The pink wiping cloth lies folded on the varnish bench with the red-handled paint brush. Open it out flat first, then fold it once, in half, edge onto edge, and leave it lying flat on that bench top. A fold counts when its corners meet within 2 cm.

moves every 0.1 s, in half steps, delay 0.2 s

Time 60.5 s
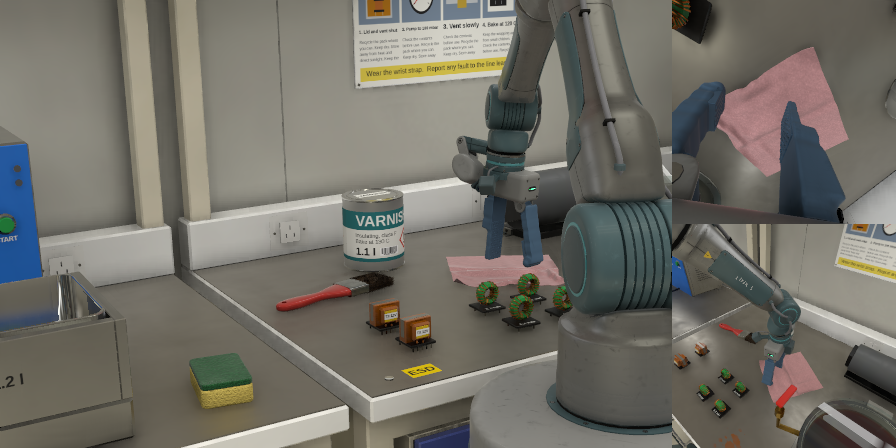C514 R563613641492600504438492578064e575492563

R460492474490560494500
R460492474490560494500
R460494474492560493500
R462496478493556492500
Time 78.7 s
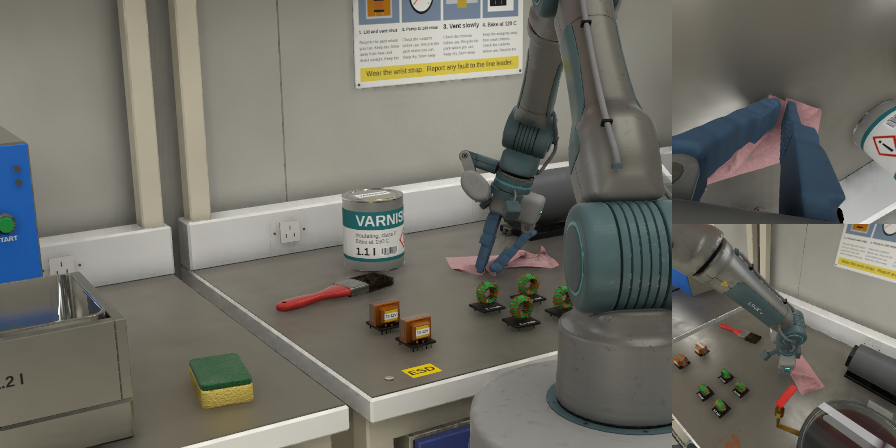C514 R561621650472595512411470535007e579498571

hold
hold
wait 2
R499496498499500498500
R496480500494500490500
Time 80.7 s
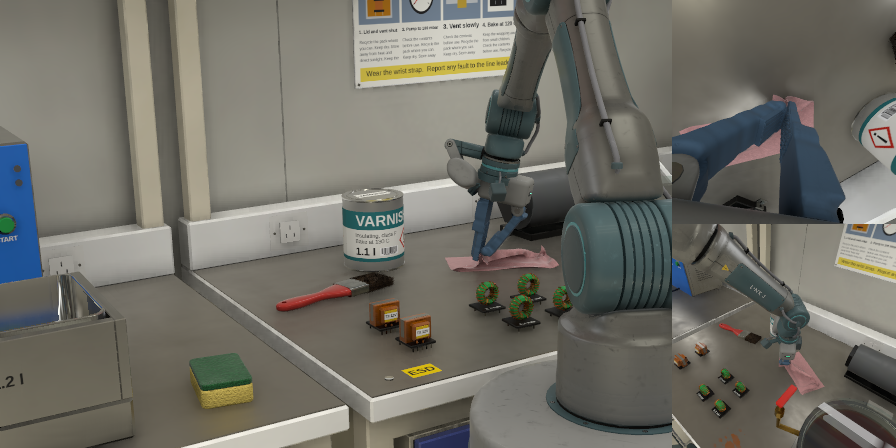C514 R559616651481598507412480544000e575497569

R493486520488546502500
R489488522489546501500
R489494522489546501500
R489498520488546502500
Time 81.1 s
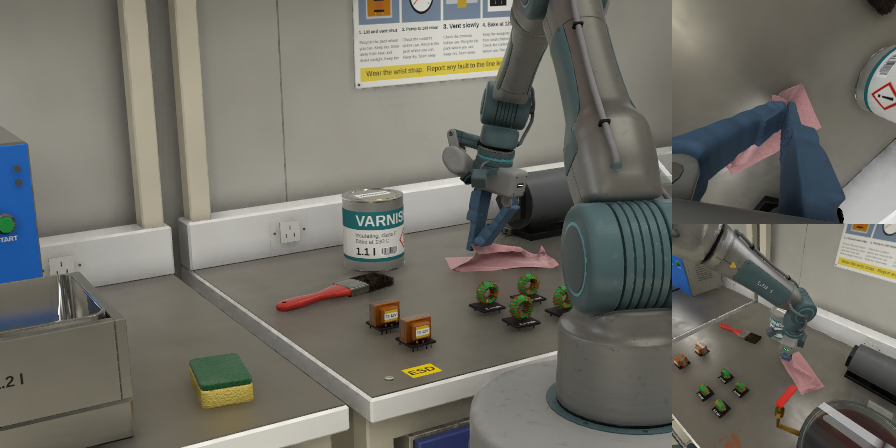C514 R557613655481598504432484571000e575498571

R489500522489546504500
R489502520489546501500
R489506520489546501500
R488510519489546501500
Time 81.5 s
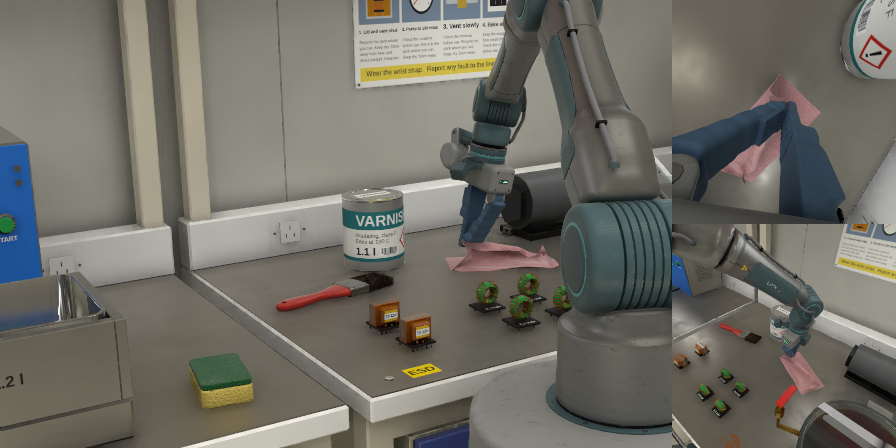C514 R555613660480598502459490591000e574502575

R492514518489546501500
R493512513489544501500
R497508506494528501500
hold
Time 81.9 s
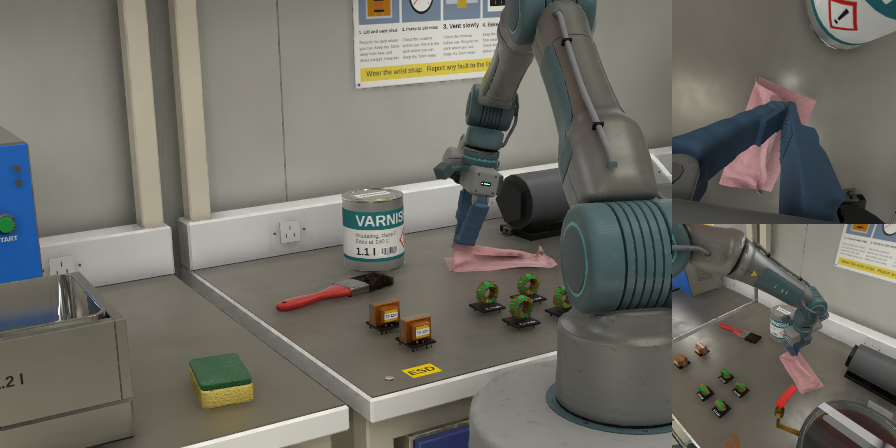C514 R552616665480598500495499600000e572508581

R501498497500502500500
R501496497
hold
hold
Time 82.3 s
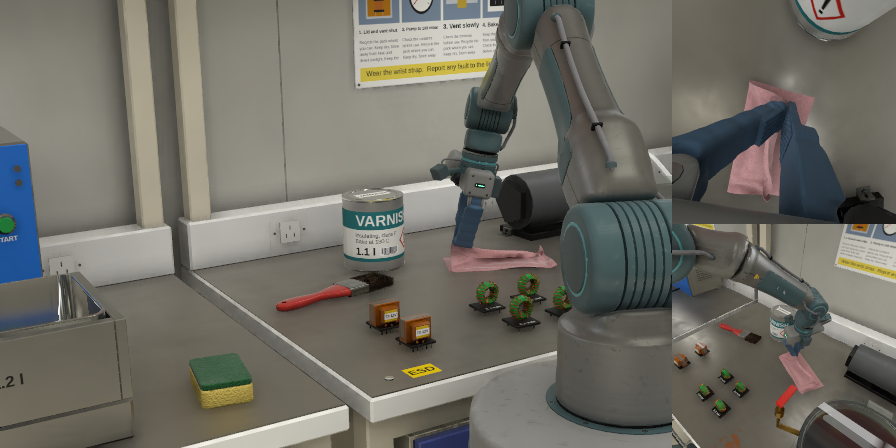C514 R552616665480598500500500600000e572509581

R498504504501500497500
R492512509500500496500
R488518511502500495500
R490518510502500495514
R496510505
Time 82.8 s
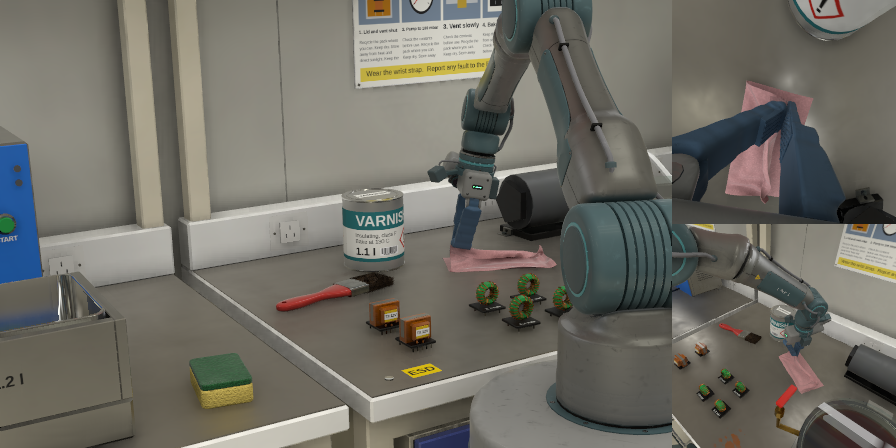C514 R551618666482598500500500600000e571510582

hold
hold
R501496497500500500512
R500494500504500500500
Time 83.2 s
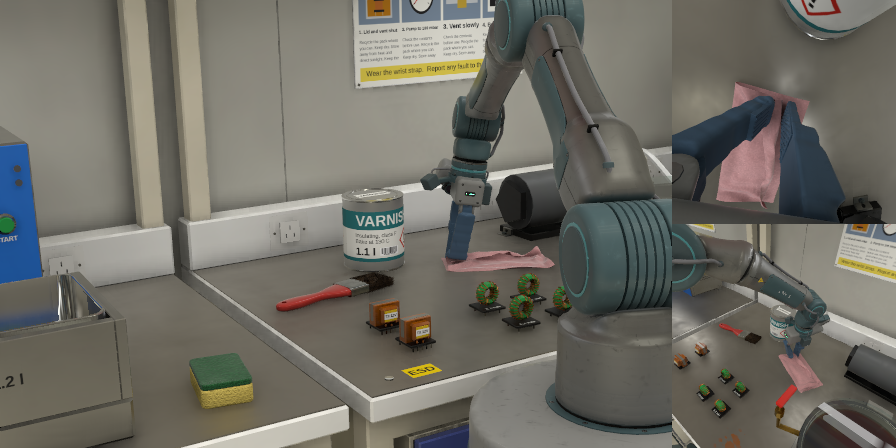C514 R550621668484599500500500600014e570513584

R502492503511500499514
R506486503516500496500
R506486503518502495500
R505488502512502498500
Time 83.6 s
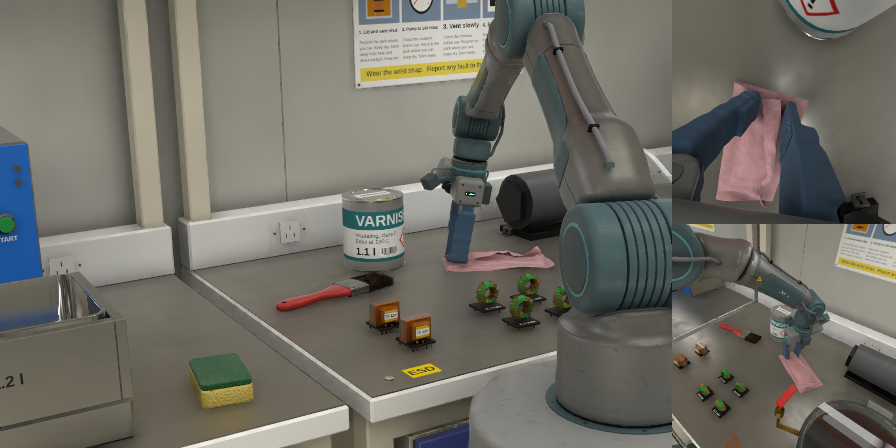C514 R550620669485599503500497600039e569511583

R502494499506500499500
hold
hold
hold
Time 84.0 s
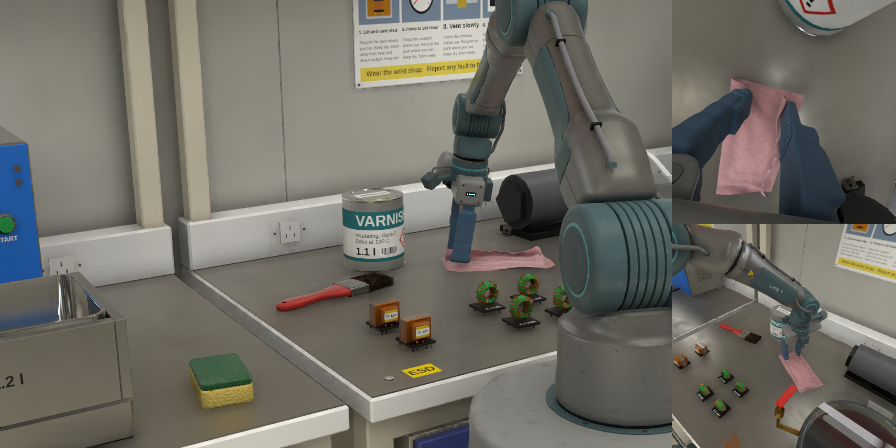C514 R551619669487598512500488599040e569507580

hold
R506496515513502495500
R510496529524502489500
R509496532525502488500
R505496529520502491500
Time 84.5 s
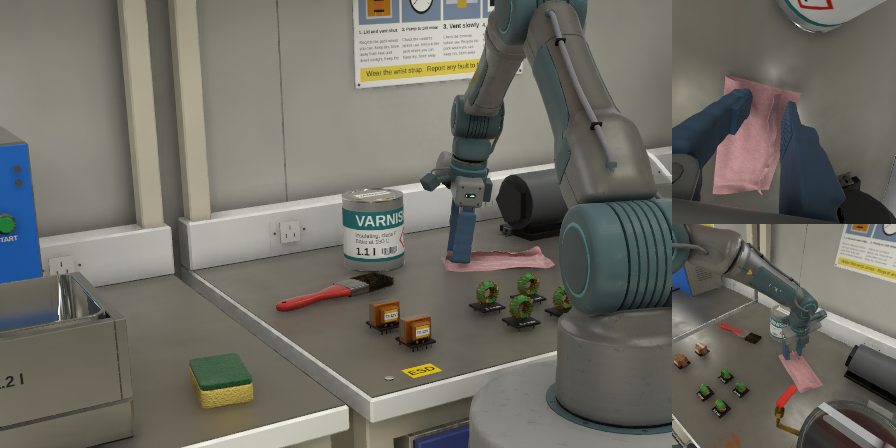C514 R551619672491598520500480598040e568506579

R503498526
R503498526
R504498523
R501496522
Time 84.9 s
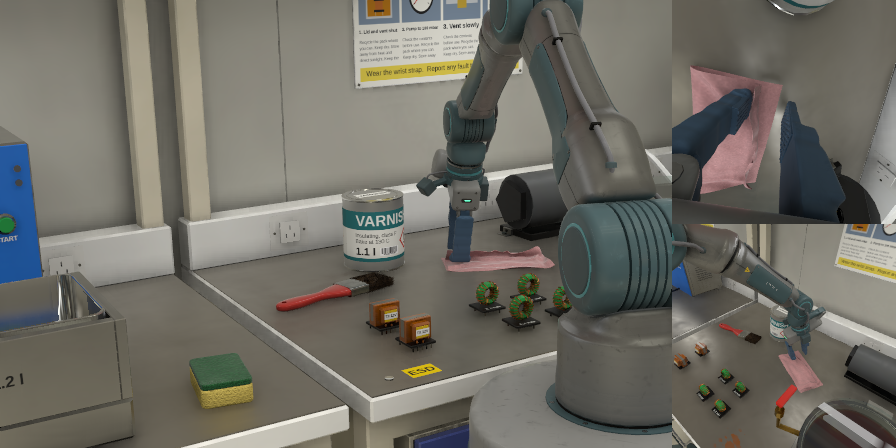C514 R552619678495596528500472596040e567506579

R500496521
R501498518
R501496511
hold
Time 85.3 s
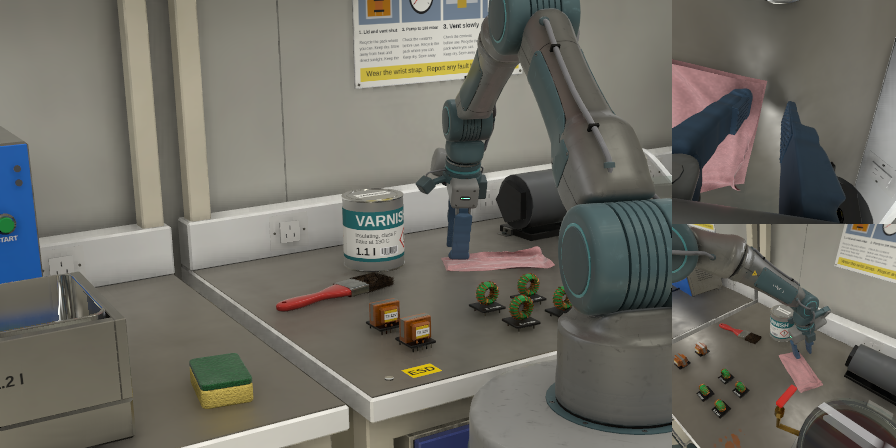C514 R552619683495596528500472596040e567511582

hold
hold
R523498496501506497500
R547496494501514497500
R563496490500520496500
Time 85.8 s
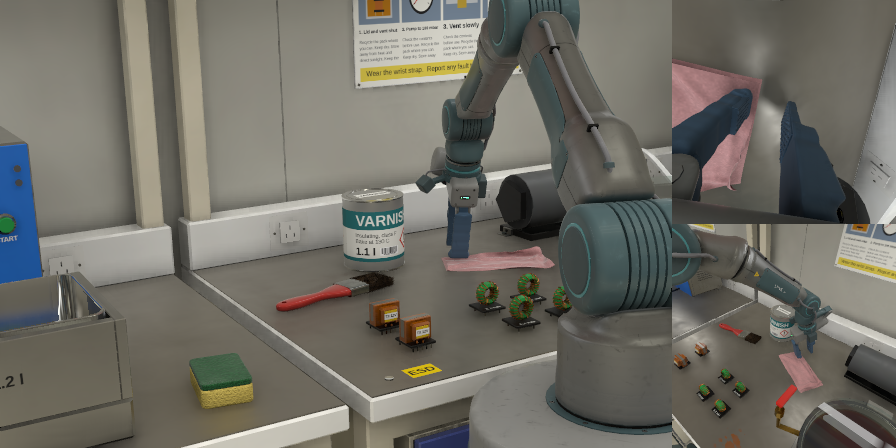C514 R552619684495596528500472596040e568511582

R564496487500522496500
R562498488500524496500
R563496490500524496500
R563498490500522496500
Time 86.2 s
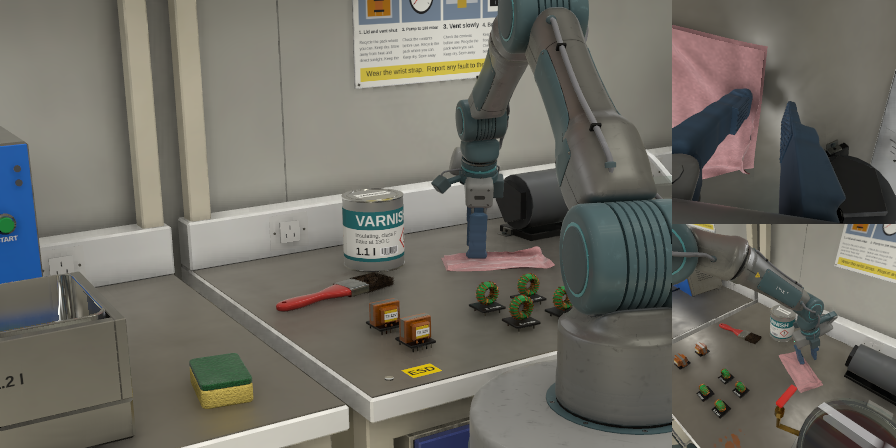C514 R563619682501596528511472595040e571509582

R560496492501522497500
R554496495500520500500
R552498498500518500500
R546498504500512500500
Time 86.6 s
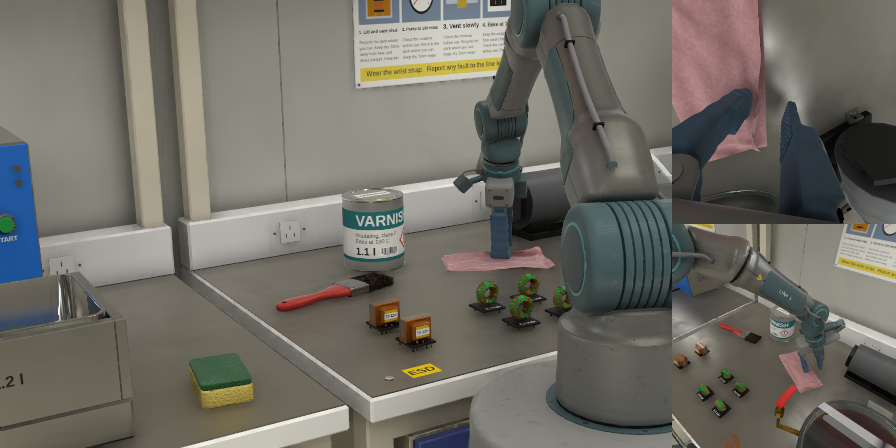C514 R575619681508596528526471592040e575508581

R540498510500508500500
R535496513
R532498512
R529496511
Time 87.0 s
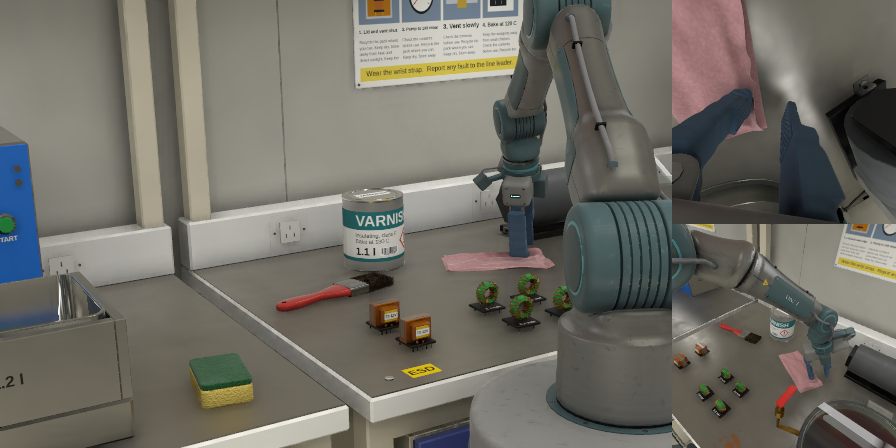C514 R586619682510596526535472589040e579510582

R524498510
R515498506
hold
R502496499
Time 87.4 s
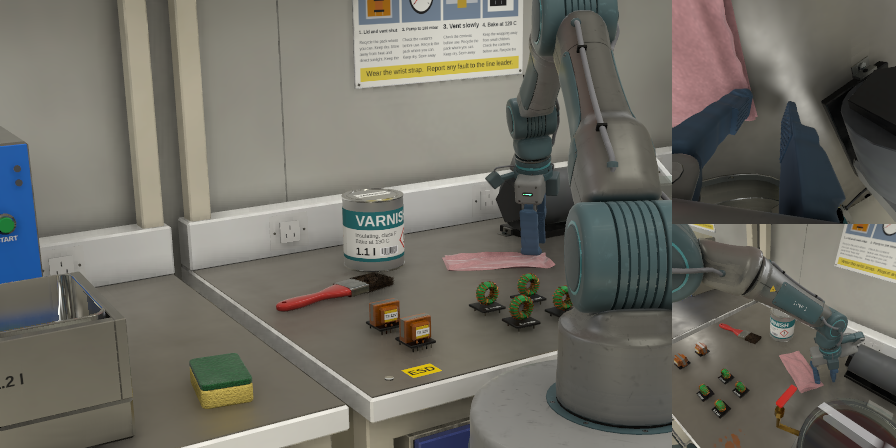C514 R591619685510596526535472589040e582512584

hold
R501496497
R501486497
R501472497500500500515
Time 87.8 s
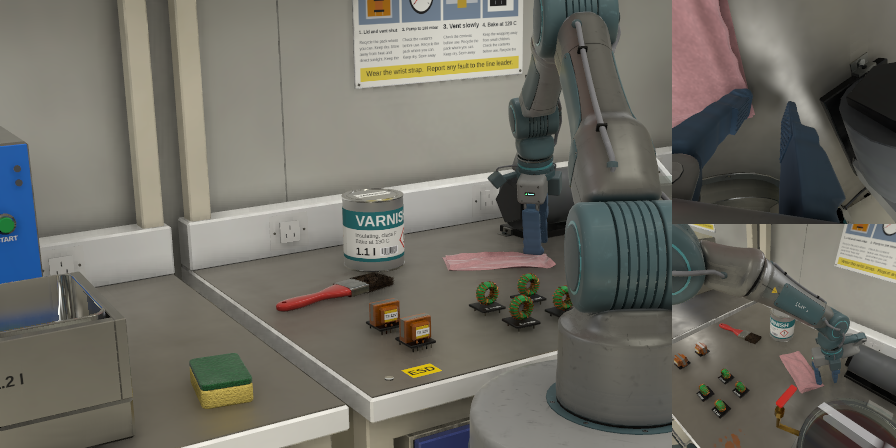C514 R591619685510596526535472589040e582512584

R502452495492500502500
R500438488481500506530
R497428479475500509500
R494430469476500511500
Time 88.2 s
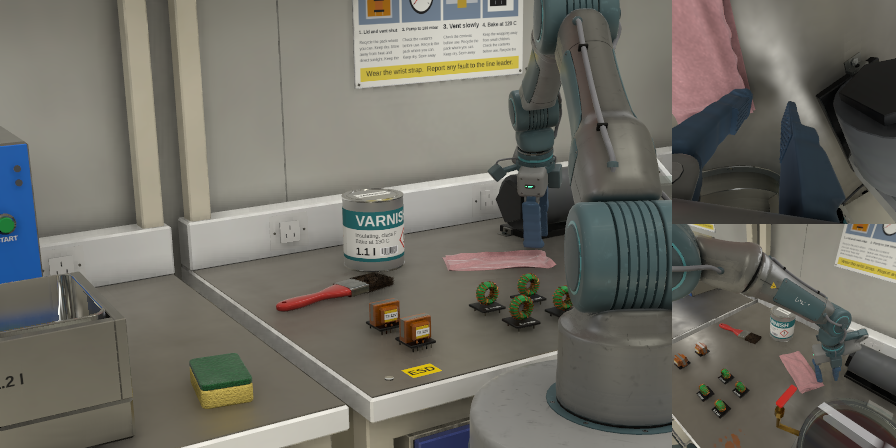C514 R591614685510596525535474590041e582510583

R494452473485500506500
hold
hold
hold
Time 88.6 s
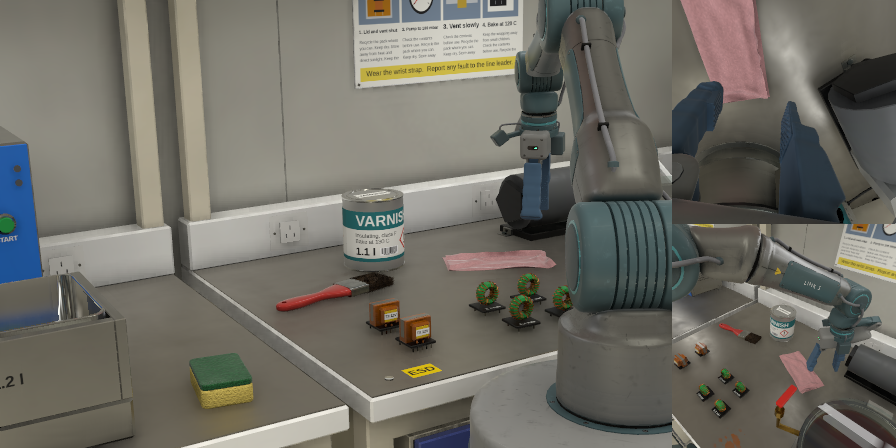C514 R590601680504599510536489593070e583510582

R489468476498488501504
R473442453496476500508
R461432430495468498500
R456450422495468498506
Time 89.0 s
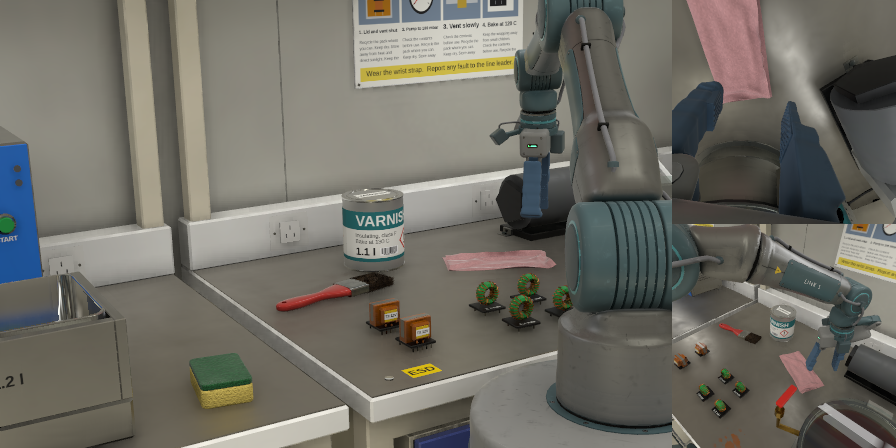C514 R590600679503600509534490594070e583509581

R455462420494468501500
R453466416494468501504
R452470415494468501500
R451470413494470501504
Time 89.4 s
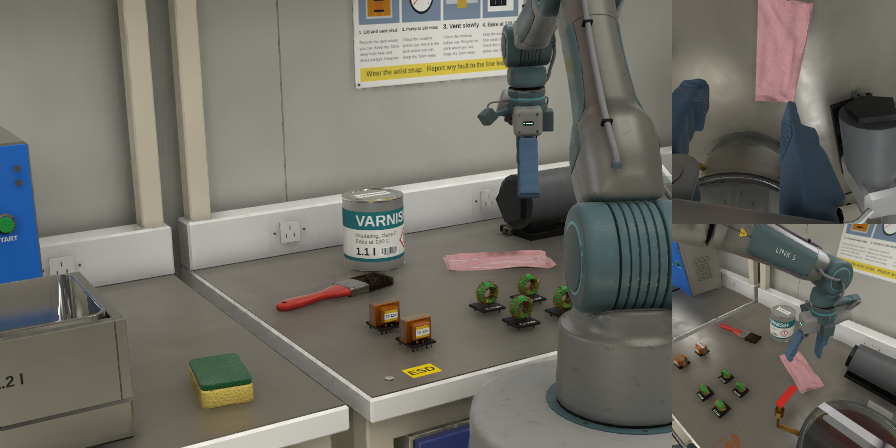C514 R580588662502600506509494599085e578494566

R452474415494470501500
R452476415494468501500
R451478413494468501500
R454480418494470501500
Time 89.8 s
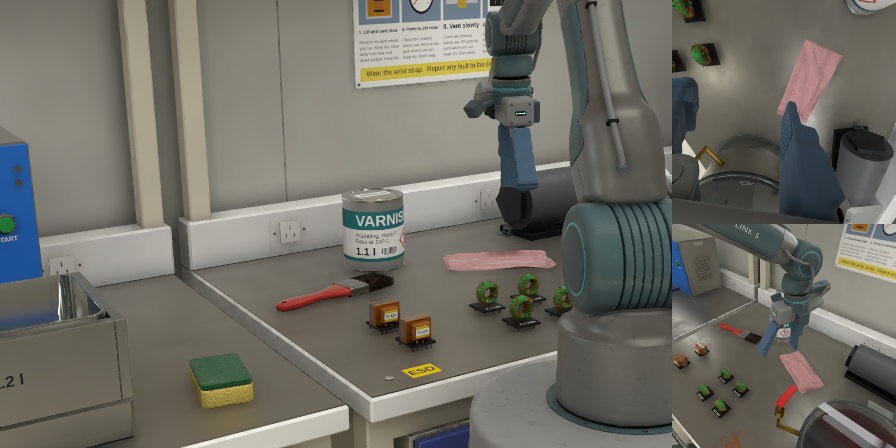C514 R569583645501600503486497599090e575485552

R472486447497482502500
R490494478497494502500
hold
hold
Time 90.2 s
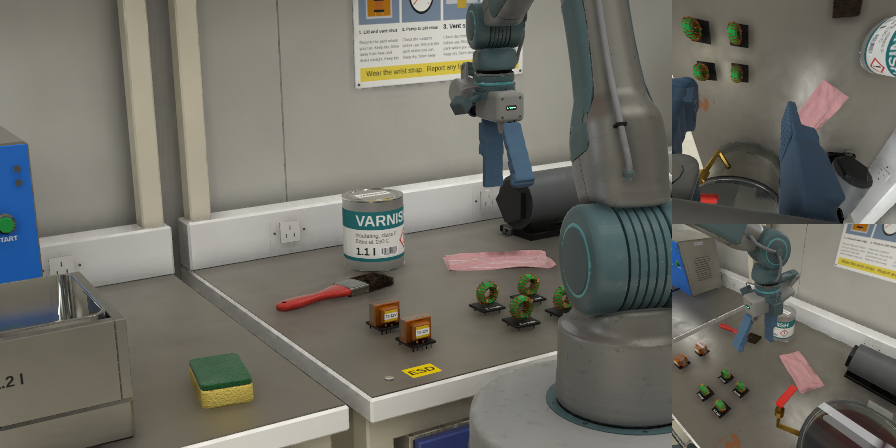C514 R562580631500600501470499595090e574481543

hold
hold
hold
hold
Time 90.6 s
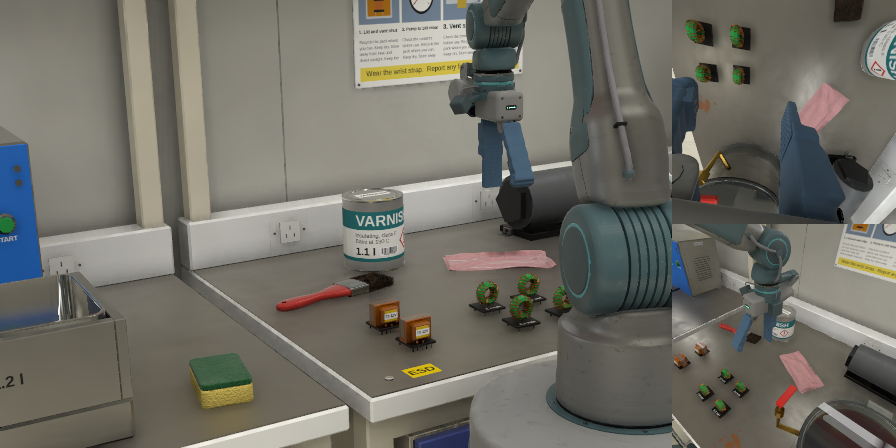C514 R562580632500600500470500595090e573481544

hold
hold
hold
hold
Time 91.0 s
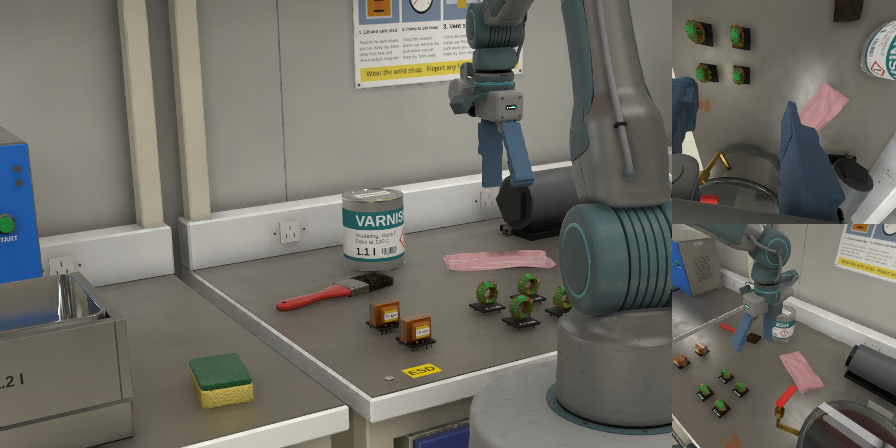C514 R562580632500600500470500595090e573481544

hold
hold
hold
hold
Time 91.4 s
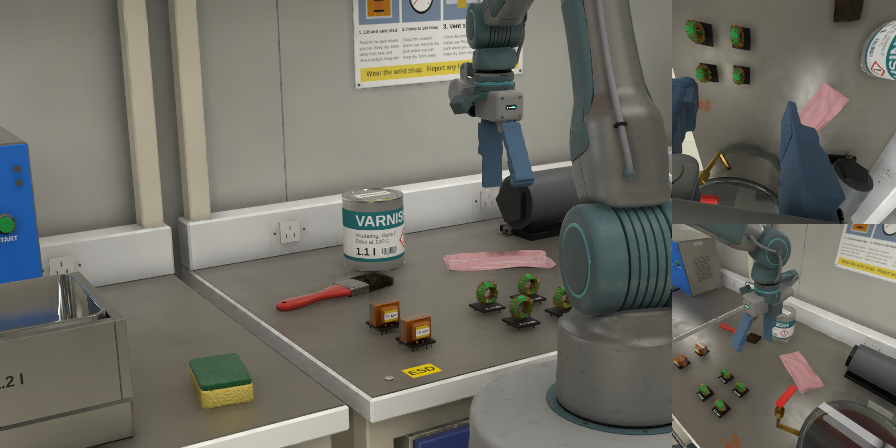C514 R562580632500600500470500595090e573481544

done
